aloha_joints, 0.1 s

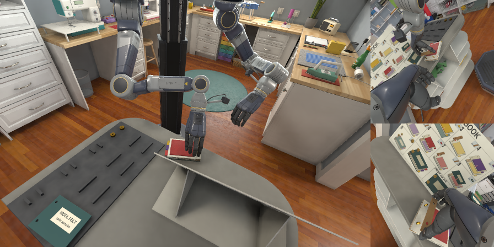R joints 6 44 -76 86 6 -94 84, 482 16 64, -1 -1 -100, 96 -28 0, 96, tips 15 -9 124, 22 102 125, 4 103 125, -13 96 122, -28 95 107. L joints 80 44 -82 102 76 -82 -54, 404 231 104, 0 0 -100, -37 93 0, 41, tips 15 -19 124, 21 -75 125, 4 -74 125, -12 -75 121, -28 -76 109. Torso joints 567. Base. Camera 901 -167 597, -70 20 -69, 21 97 7
[1.402, 0.774, -1.436, 1.780, 1.318, -1.428, -0.944, 0.42, 0.015, -0.019, 0.124, 0.021, -0.075, 0.125, 0.004, -0.074, 0.125, -0.012, -0.075, 0.121, -0.028, -0.076, 0.109, 0.107, 0.775, -1.330, 1.492, 0.108, -1.633, 1.462, 1.00, 0.015, -0.009, 0.124, 0.022, 0.102, 0.125, 0.004, 0.103, 0.125, -0.013, 0.096, 0.122, -0.028, 0.095, 0.107, 0.567, 0.000, 0.000, 0.000]

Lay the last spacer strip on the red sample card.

[1.402, 0.774, -1.436, 1.781, 1.319, -1.428, -0.944, 0.42, 0.015, -0.019, 0.124, 0.021, -0.074, 0.125, 0.004, -0.074, 0.125, -0.012, -0.075, 0.121, -0.028, -0.076, 0.109, 0.075, 0.771, -1.327, 1.448, 0.101, -1.598, 1.483, 0.85, 0.015, 0.001, 0.126, 0.021, 0.095, 0.127, 0.004, 0.101, 0.126, -0.013, 0.096, 0.122, -0.027, 0.096, 0.106, 0.567, 0.000, 0.000, 0.000]
